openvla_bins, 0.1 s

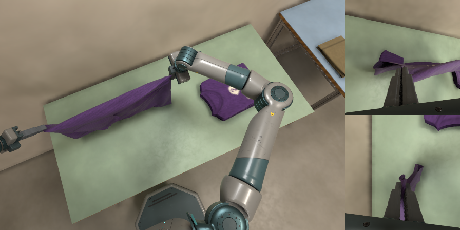R -1 -192 1026, -21 7 97, 36 93 1, 8. L -600 62 955, 40 -28 87, 71 -51 -49, 3. Base. Camera 1234, -3 -33 -94

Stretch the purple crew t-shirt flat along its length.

133 142 134 126 129 127 15 134 141 135 127 130 129 0 128 128 128
